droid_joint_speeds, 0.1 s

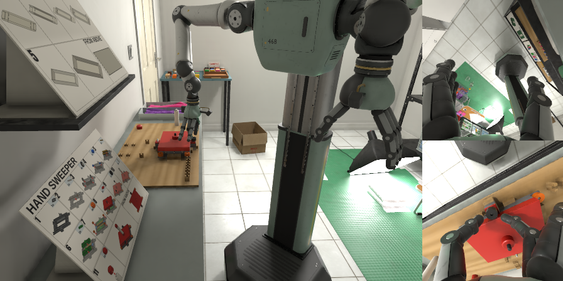R joints -6 94 -52 130 -35 -29 89, 207 -403 887, 2 1 -100, 92 39 3, 31, tips 0 -26 145, 23 103 129, 0 23 146, -23 98 133. L joints -31 133 20 119 -56 23 -125, 455 359 1158, 0 0 -100, 0 -100 0, 126, tips 0 76 145, 23 -74 147, 0 -74 147, -23 -74 147. Torso joints 885. Base. Camera 1032 502 1400, -66 -63 -41, -69 72 0

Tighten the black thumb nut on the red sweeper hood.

[-0.10, 0.18, -0.12, -0.05, 0.48, 0.32, -1.71, 0.75, 0.000, 0.000, 0.000, 0.000, 0.000, 0.000, 0.000, 0.000, 0.000, 0.000, 0.000, 0.000, -0.01, 0.00, 0.00, -0.01, 0.00, 0.00, 0.00, 0.00, 0.000, 0.000, 0.000, 0.000, 0.000, 0.000, 0.000, 0.000, 0.000, 0.000, 0.000, 0.000, 0.000, 0.000, 0.000, 0.00]
